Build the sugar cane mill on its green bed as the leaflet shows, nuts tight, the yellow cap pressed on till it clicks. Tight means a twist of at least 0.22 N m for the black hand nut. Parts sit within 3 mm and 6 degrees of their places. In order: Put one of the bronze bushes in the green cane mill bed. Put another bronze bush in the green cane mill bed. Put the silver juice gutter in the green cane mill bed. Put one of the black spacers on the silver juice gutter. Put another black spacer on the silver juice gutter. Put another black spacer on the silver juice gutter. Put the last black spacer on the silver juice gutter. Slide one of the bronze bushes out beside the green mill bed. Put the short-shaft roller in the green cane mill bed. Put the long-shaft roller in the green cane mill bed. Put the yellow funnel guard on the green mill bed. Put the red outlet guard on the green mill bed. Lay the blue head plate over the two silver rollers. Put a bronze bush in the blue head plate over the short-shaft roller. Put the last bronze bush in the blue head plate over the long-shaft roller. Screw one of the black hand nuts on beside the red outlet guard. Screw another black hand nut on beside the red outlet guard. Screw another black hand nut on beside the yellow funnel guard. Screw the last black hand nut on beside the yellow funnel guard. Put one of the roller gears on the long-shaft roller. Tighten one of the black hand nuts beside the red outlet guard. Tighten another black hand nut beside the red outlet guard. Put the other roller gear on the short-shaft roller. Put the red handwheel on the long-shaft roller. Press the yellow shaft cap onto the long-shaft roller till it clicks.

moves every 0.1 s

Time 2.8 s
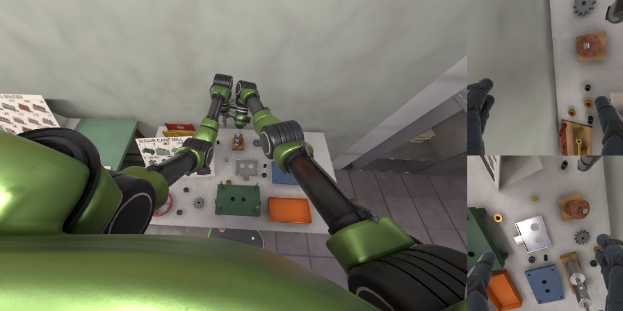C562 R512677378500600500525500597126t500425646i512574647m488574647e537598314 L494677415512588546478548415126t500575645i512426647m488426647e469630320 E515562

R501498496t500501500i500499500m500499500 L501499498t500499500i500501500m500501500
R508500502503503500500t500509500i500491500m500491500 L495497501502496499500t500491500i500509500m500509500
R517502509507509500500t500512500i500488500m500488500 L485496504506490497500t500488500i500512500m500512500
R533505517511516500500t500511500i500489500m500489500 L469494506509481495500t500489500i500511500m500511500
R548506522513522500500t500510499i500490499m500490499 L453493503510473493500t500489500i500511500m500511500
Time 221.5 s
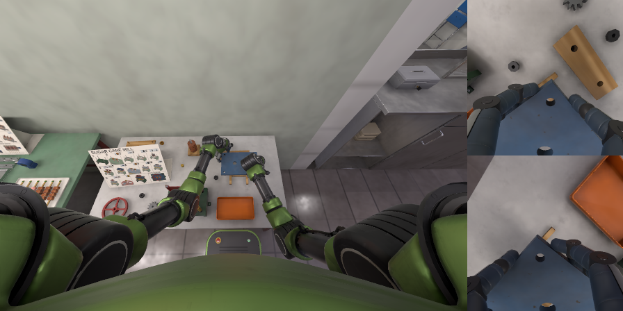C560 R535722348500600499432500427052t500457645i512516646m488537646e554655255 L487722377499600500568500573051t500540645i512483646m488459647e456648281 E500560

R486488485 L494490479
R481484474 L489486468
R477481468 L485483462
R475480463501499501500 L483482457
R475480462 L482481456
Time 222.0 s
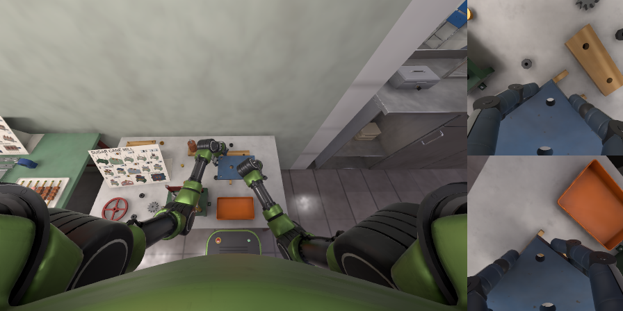C560 R530718338501600499432500427052t500457645i512516646m488537646e556656248 L481718367500600500568500573051t500540645i512483646m488459647e453652269 E500560

R475480463 L482482456499500499500
R475480463501499501500 L482482457
R475480463 L483482457
R475480463 L482481457
R475480462 L482481456499500500500
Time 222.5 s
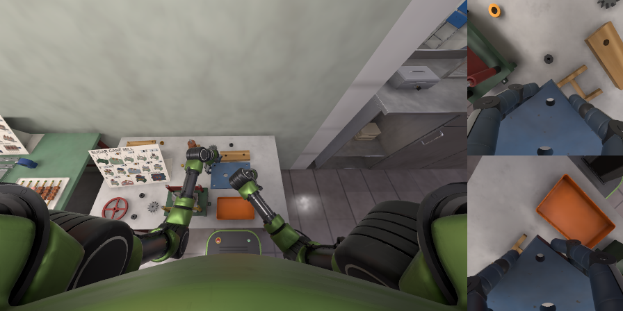C560 R522712323501600500432501426052t500457645i512516646m488537646e562656241 L473711352500600500568500574051t500539645i512483646m488460647e449656252 E500560

R475480462500498501500 L482481456
R475480462 L482482456
R475480462 L482482457499499499500
R475481462 L482482458
R476481464 L483483459
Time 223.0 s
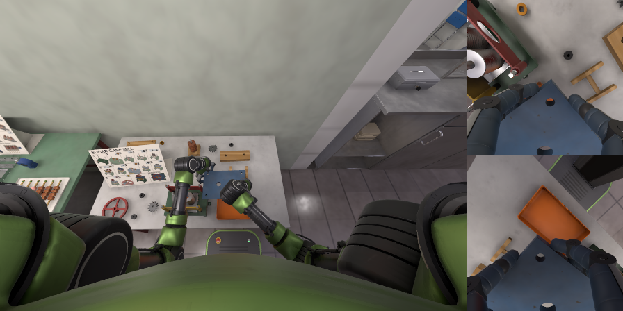C560 R513705307501600499433501426051t500457645i512515646m488537646e566655239 L464705336500600500567500574050t500539645i512483646m488460647e448656236 E500560

R479483469 L486485464
R483486476 L490488471
R488490485 L495491481
hold
hold
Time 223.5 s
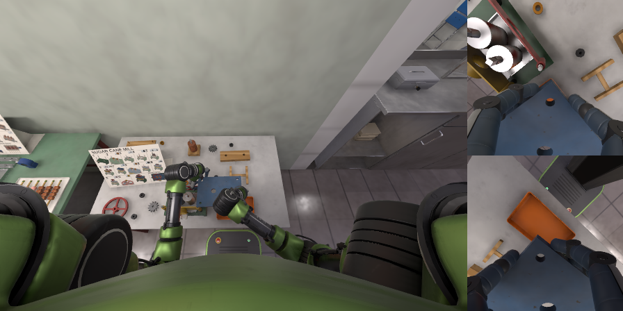C560 R508701298501600499433500426051t500458645i512515646m488537646e568655239 L459701326500600500567500575050t500539645i512484646m488460647e448654227 E500560

hold
hold
R496496501 B500503500
B500512500
B500524501
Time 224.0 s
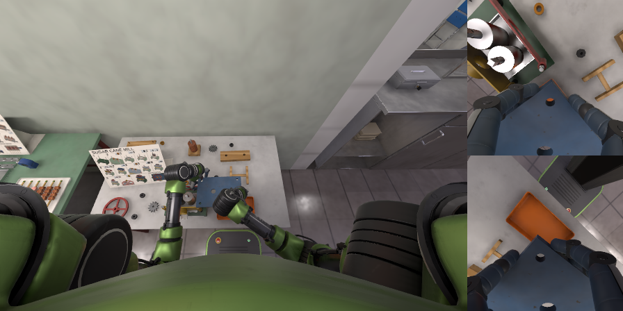C560 R507701298501600499433500426051t500458645i512515646m488537646e567655239 L458701326499600500567501575050t500539645i512484646m488460647e447654227 E500560

B500537502
B500547502
B500555502
B500559502
B500560502
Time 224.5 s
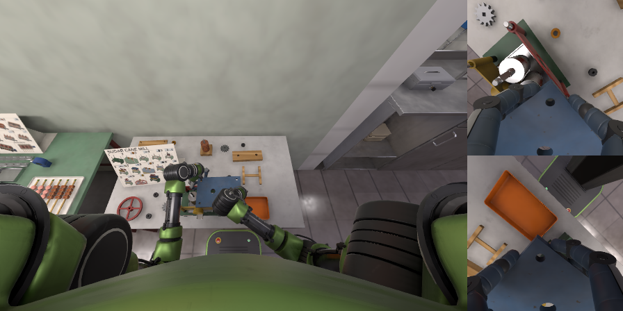C560 R508701298501600499433500426051t500458645i512515646m488537646e568655239 L458701326500600500566500575050t500539645i512484646m488460647e449654227 E500560

B500558502
B500553502
B499545501
B499534501
B500522501
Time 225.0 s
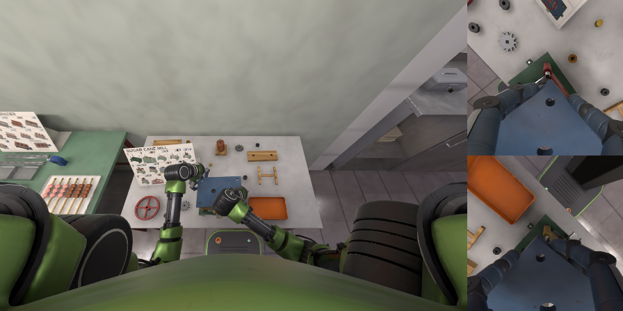C560 R509701298502600499433500426051t500458645i512515646m488537646e570655239 L460701326500600500567500575050t500539645i512484646m488460647e450654227 E500560

Rt500515498i500494499m500488498 B501510500
hold
hold
hold
hold
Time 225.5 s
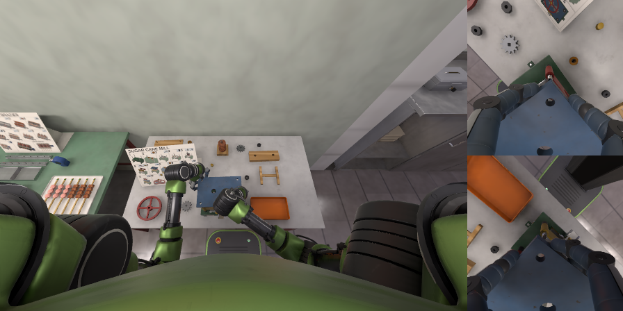C560 R508701298501600499433500426051t500458645i512515647m488537646e567655239 L458701326499600500567501575050t500539645i512484646m488460647e447654227 E500560

hold
hold
hold
hold
hold
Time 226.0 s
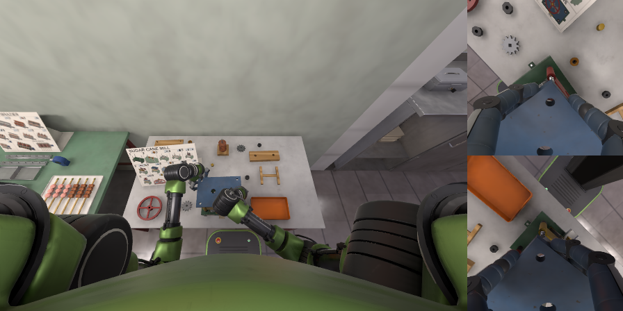C560 R508701298501600499433500426051t500458645i512515647m488537646e569655239 L459701326500600500567500575050t500539645i512484646m488460647e449654227 E500560

R498504500501501502500 L508505499500503500500
R497512499501503502500 L509513501499504500500
R496522499 L508523501499504500500
R496526500501502501500 L506527500
R496525501 L505527498
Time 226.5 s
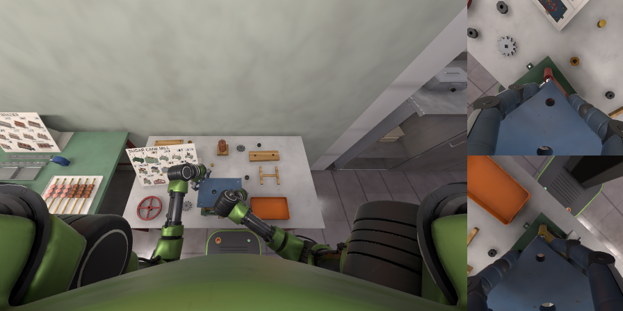C560 R508708297501600499431499428051t500458645i512515647m488537646e569655239 L460707327499600499569502572050t500539645i512484646m488460647e448655229 E500560

R496521501 L504522497
R496512501 L504514496
R496505501
hold
L504499497
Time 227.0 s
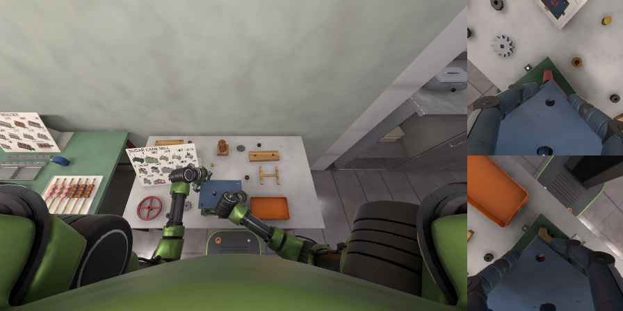C560 R508714297501600499431499428051t500458645i512515647m488537646e569655239 L460714327499600499569501572050t500539645i512484646m488460647e448655229 E500560

hold
hold
R494498502 L502501497
R493500502500500501500 L502503497499500498500
R493502502 L501505497
R494502502 L502505497
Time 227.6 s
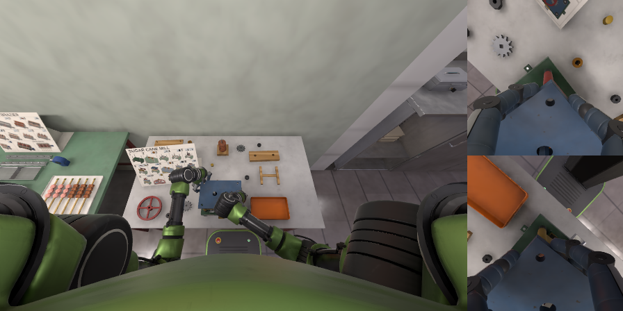C560 R508715297501600498430499428051t500458645i512515647m488537646e568655239 L460715327500600499569501572050t500539645i512484646m488460647e448655229 E500560

R495502502501499501500 L503505497
R496503502 L504504497i500513496m500513498
R496504501 L504506496
R496505501 L504507496
R496503501
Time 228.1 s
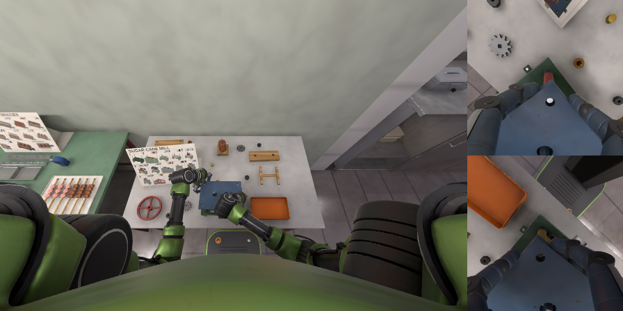C560 R508718297501600498430499428051t500458645i512515647m488537646e568655240 L459718327500600499569501572050t500539645i512484647m488460647e448655229 E500560

hold
R495498502
hold
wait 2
R496501502 L504503497
R496506502 L504508496
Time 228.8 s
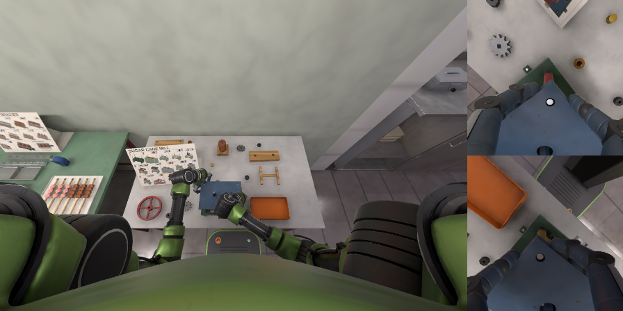C560 R508719297501600498430499428051t500458645i512515647m488537646e568655240 L459719327500600499569501572050t500539645i512484647m488460647e448655229 E500560

R496509502 L504511496
R495508502 L504510497
R495504502 L504506497
hold
hold
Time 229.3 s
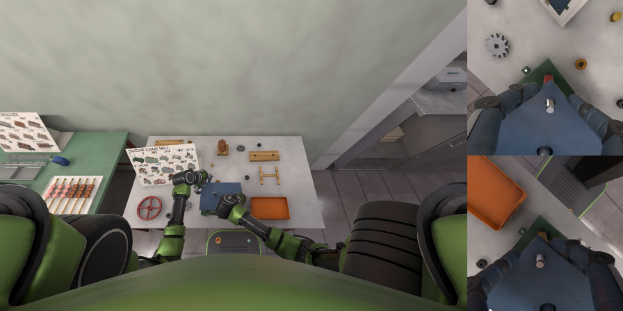C560 R508723297501600498430499428051t500458645i512515647m488537646e567655240 L460723327500600499569501572050t500539645i512484647m488460647e448655230 E500560

hold
Rt500511499i500495498m500491499 Lt500491499i500510496m500509498
R495495502t500504500i500498500m500497500 L504498497t500497500i500503499m500503500
Rt500499500i500501500m500501500 Lt500501500i500499500m500499500
Rt500498500i500502500m500502500 L503497497t500502500i500498500m500498500
Rt500498500i500504500m500503500 Lt500503500i500498500m500497500
R497494501t500498500i500504500m500504500 L502496497t500504500i500497500m500497500
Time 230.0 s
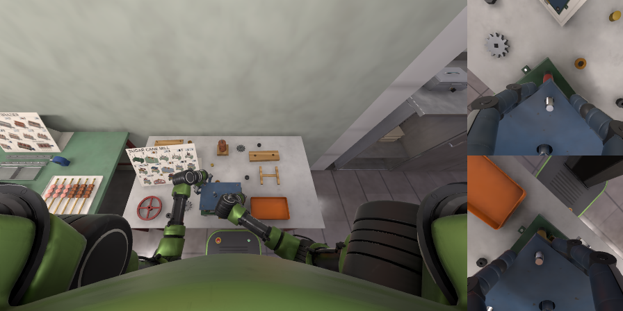C560 R507723298500600498430499428059t500453645i512518647m488540647e567655240 L460723327500600499569501572056t500541645i512480647m488456647e448655230 E500560

R498484501t500490500i500522499m500512500 L502486497t500513500i500480499m500489500
R499472500t500485499i500532499m500518499 L502473498500501500500t500519500i500465498m500483499
R502459501501500501500t500485499m500513499 L503461499500504500500t500515500i500466497m500484499
R508451503502503501500t500495500m500503500 L506457499500508500500t500504500i500483499m500496500
R520450510504509503500t500504500m500496500 L512467499500517500500t500495500i500497500m500504500
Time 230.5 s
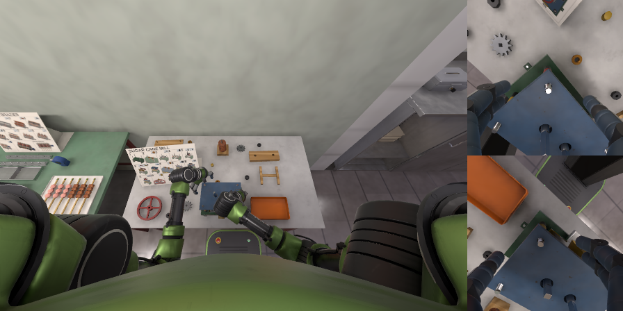C560 R507711299499600499430499428098t500437645i512549647m488555646e568655239 L461713327500600499572501570099t500559645i512446646m488440646e448655229 E500560

R533454517507515505500t500509501 L519482499500526500500t500493500m500509500
R543458523509519506500t500509500 L523495500500532500500m500507500
R548460526510521507500 L525501500501534500500
R548460527511521506500t500503500 L525502500501535499500
R547462525511520505500 L524503499501533499500
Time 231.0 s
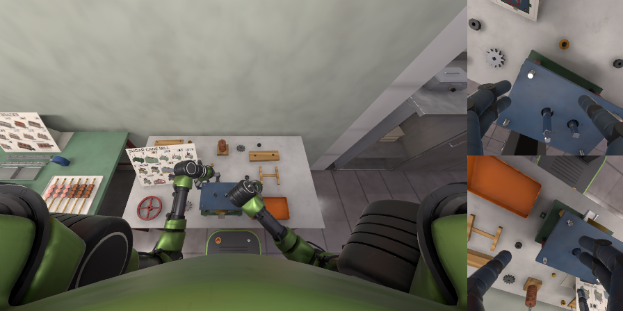C560 R523694308492599511415499447086t500447645i512551646m488551646e572654232 L469709327499600500594501535087t500552645i512449646m488448646e447655235 E500560

R539467521510517504500 L519505500500528499500
R530475516508514503500 L514507499500520500500
R518484510 L508506499500512499500
hold
L501501499
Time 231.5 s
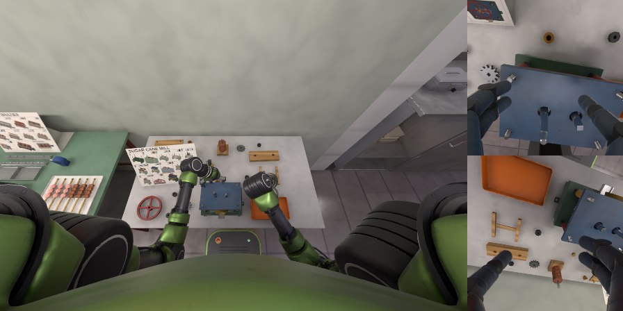C560 R534684315490597522407499463086t500448645i512551646m488551646e571653228 L475711327500600500600500508087t500552645i512449646m488448646e447656240 E500560

hold
hold
B500501499
B501506493
B502516480
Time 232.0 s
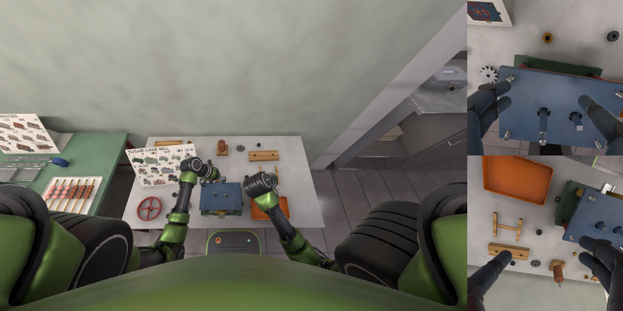C560 R534684315490597523407499463086t500448645i512551646m488551646e570653228 L474711328500600500600500507087t500552645i512449646m488448646e447656240 E500560

B504528464
L496500500500500500500 B506539450
B508548440
B510554432
B511558426
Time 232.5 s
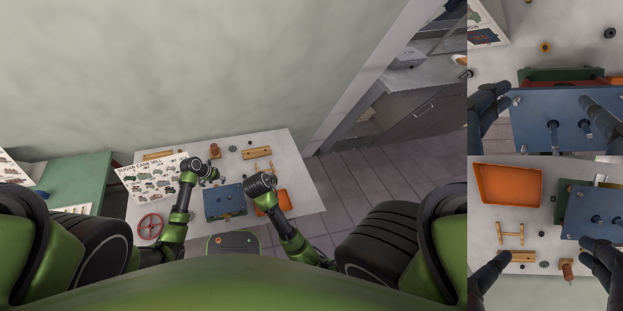C560 R534684315491597523407500463086t500448645i512551646m488551646e574654231 L475711328500600500600500508087t500552645i512449646m488448646e450656239 E500560

L501500500 B512559423
B511557425
B510553430
B509548438
B507540449
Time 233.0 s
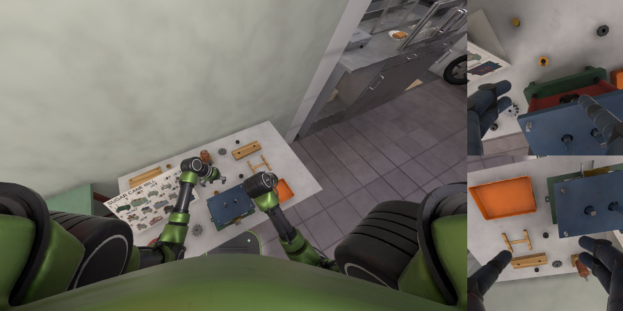C560 R535684315491597523407500463086t500448645i512551646m488551646e574653229 L476711327500600500600500507087t500552645i512449646m488448646e450656239 E500560

B505530462
B503518477
hold
hold
R504500498
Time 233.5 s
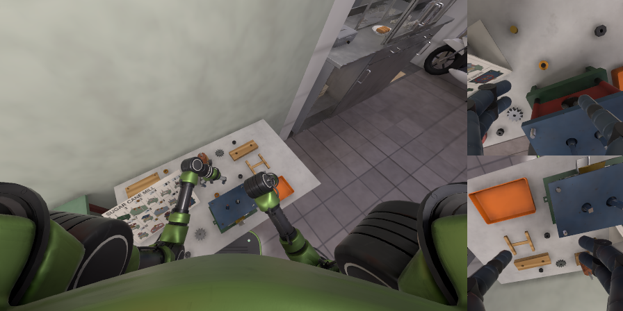C560 R535684315491597523407500463086t500448645i512551646m488551646e572653227 L476711327500600500600500507087t500552645i512449646m488448646e449656240 E500560

hold
hold
hold
hold
hold
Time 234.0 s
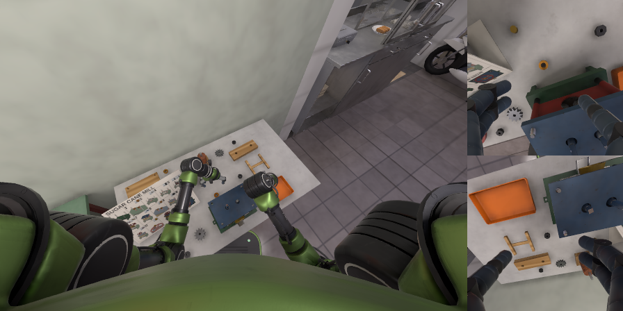C560 R534684315491597523407500463086t500448645i512551646m488551646e571653228 L475711327500600500600500508087t500552645i512449646m488448646e448656240 E500560

hold
hold
R501500499 L501500499
R500504499e500505500 L500504499e500505500
R499512499e500512500 L499512499e500512500
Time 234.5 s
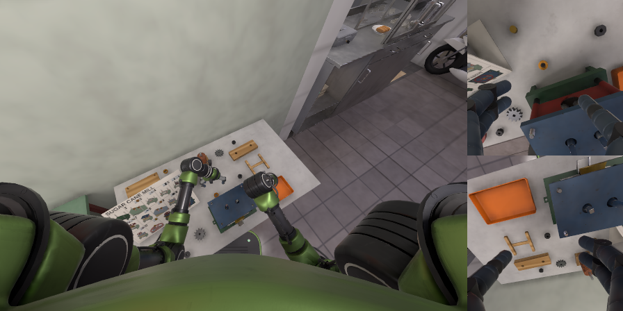C560 R534684315490597523407499463086t500448645i512551646m488551646e571653228 L475711327500600500600500508087t500552645i512449646m488448646e447656240 E500560

R499521499e500520500 L499521499e500520500
R500529499e501525499 L500529499e500525500
R500532499e501527498 L500532499e500527500
R501531498e501527499 L501530499e500528500
R500528498e500528500 L500528499e500528500
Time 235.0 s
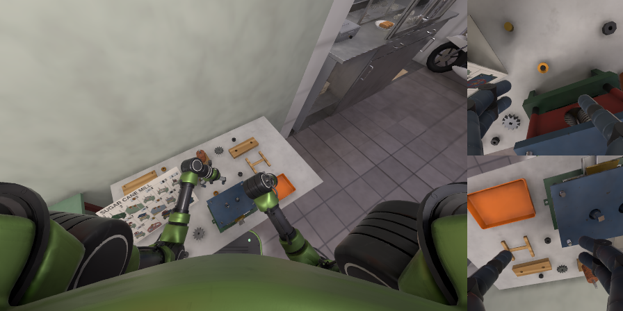C560 R534686315490597523407500463086t500448645i512551646m488551646e571652227 L475713327500600500600500508087t500552645i512449646m488448646e447655240 E500560

R500528498e500528500 L500528499e500528500
R500527499e500528500 L500527499e500528500
R500527499e500528500 L500527499e500528500
R500527499e500528500 L500527499e500528500
R500527499e500528500 L500527499e500528500
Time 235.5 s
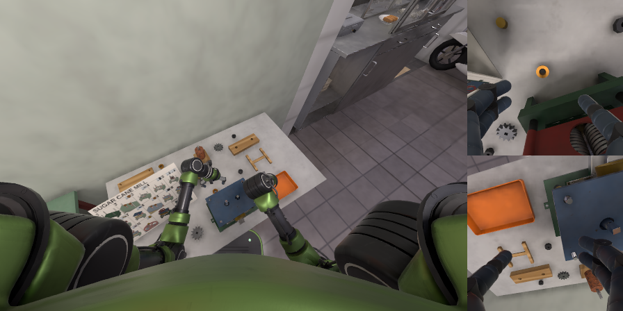C560 R534686315490597523407500463086t500448645i512551646m488551646e571652227 L475713327500600500600500508087t500552645i512449646m488448646e448655240 E500560

R500525499e499528501 L500525499e500528500
R500519499e499527502 L500519499e500527500
R500511499e499519502 L500511499e500518500
hold
L500501499
